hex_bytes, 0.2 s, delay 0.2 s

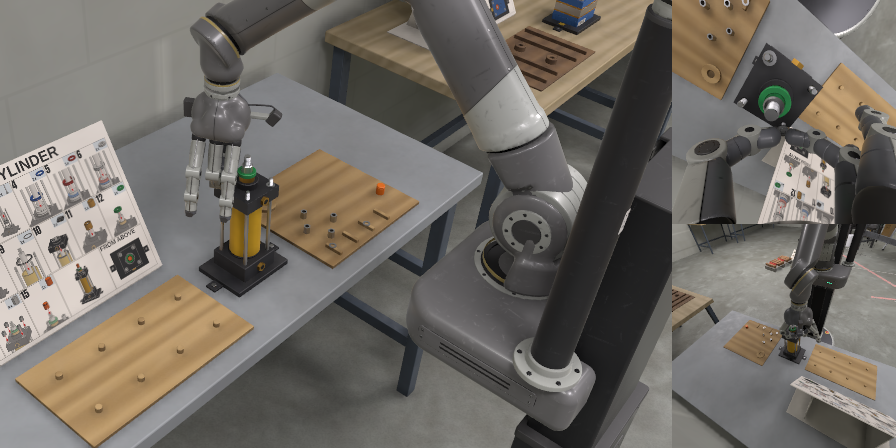R -123 890 1251, 0 100 1, -12 1 -99, 4, tips 0 -16 158, 30 101 174, 0 12 160, -30 100 173. Base. Camera 1101, 6 62 79, 100 -10 0

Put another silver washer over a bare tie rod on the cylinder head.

7FE80183C800800800FFF800800800800800800800800800800800800800800800
